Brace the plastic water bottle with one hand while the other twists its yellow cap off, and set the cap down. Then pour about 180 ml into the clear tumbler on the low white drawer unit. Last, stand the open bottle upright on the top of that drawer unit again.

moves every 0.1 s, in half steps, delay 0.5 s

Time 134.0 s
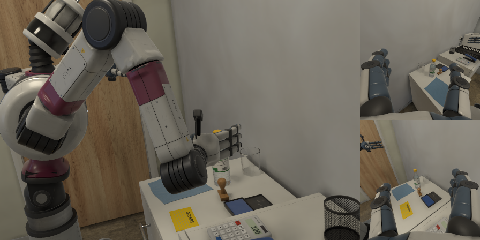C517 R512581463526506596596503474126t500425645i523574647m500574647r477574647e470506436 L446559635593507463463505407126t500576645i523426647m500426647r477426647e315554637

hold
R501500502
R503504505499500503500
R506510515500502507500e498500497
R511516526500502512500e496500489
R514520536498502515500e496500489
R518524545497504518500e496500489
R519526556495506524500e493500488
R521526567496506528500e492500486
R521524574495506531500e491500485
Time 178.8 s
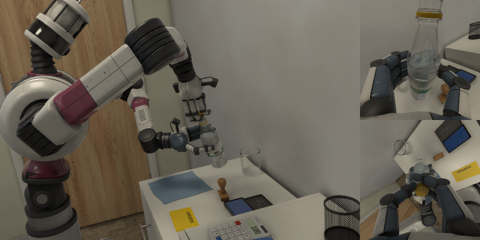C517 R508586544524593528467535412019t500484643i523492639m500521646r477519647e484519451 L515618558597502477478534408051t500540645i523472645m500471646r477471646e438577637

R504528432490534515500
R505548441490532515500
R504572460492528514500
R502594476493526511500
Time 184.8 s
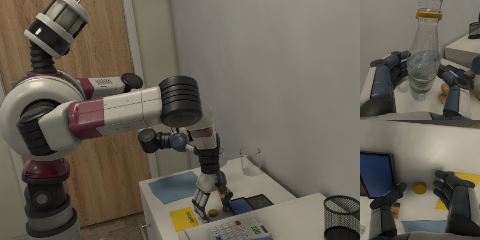C517 R509659514500600499409499458057t500462645i523539647m500536647r477537646e496551453 L515618558597502477478534408051t500540645i523472645m500471646r477471646e438577637

R519402524511500496500e484462477 L521504543509488504500
R528412539517500493500e488476479 L529506564513484506500
R534422550522500489500 L534508577515480510500
R541426557526500489500 L540506590518476510500
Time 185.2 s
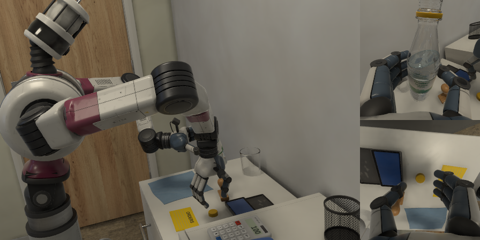C517 R510644514500600500409500458058t500462645i523537647m500537647r477537646e493540449 L516618559597502477478534408051t500540645i523472645m500471646r477471646e438577637

R542428559528500488500 L542506594519474512500
R545430560530500487500 L545508596519474512500
R543430561530500487500 L546510594519474512500
R543432561528500488500 L544510595521474511500
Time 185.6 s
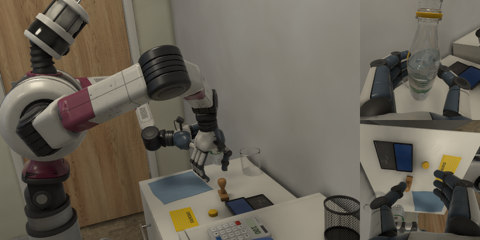C517 R515622522506599512409510459058t500462645i523537647m500537647r477537646e490533445 L521620572599509489487541410051t500540645i523472645m500471646r477471646e437573639

R542434559527500486500 L544510595521474511500e508490493
R539440554525500487500 L546512594522474513500
R534448545523500488500e506510506 L541518580524478514500
R527458538518500492500 L529528553528486516500
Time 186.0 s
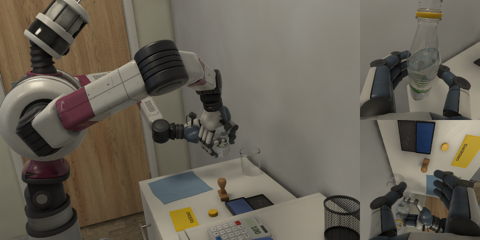C517 R524609533513595529411524462058t500462645i523537647m500537647r477537646e489531445 L530622590598516507498551414051t500540645i523472645m500471646r477471646e436568640

R520472525513500495500 L517538525532494518500
R508484514 L509538507531500517500
R501496502503500498500 L502536496527502514500
L500530493522502513500
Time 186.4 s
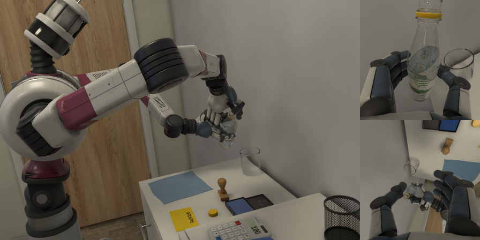C517 R533594547521585548414540468058t500462645i523537647m500537647r477537646e489531447 L540626613593522530508565425051t500540645i523472645m500471646r477471646e439566638

R499500498 L501520495515502510500
L501508497
L499502498503500501500
hold
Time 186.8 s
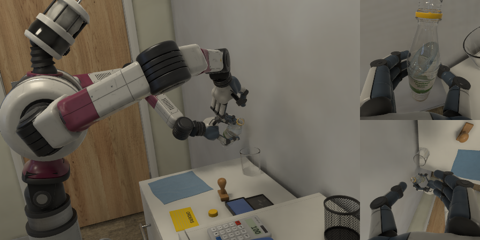C517 R536590551523582553415543471058t500462645i523537647m500537647r477537646e490532448 L543633616590526536502579439051t500540645i523472645m500471646r477471646e444567632

hold
L502508499511500507500
L503520498523502515500
L502524499529502518500
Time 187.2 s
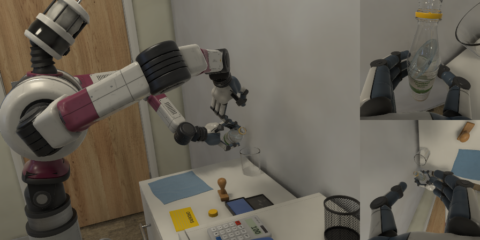C517 R536590551524581553415544471058t500462645i523537647m500537647r477537646e490532448 L543637615589527538497584446051t500540645i523472645m500471646r477471646e446568629

L499520503529502518500
L498506501528502516500t500468491i500515497m500515497r500516497
L498492501526500512500
L499486498520500509500
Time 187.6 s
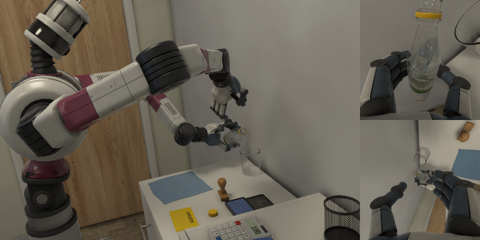C517 R536590551524581553415544471058t500462645i523537647m500537647r477537646e490532448 L543639615588528539493588453051t500540645i523472645m500471646r477471646e448568627

L500488500516500507500e503494493
L502488499512500505500
L499490498509500504500
L499492498507500503500t500468491m500517496r500517495
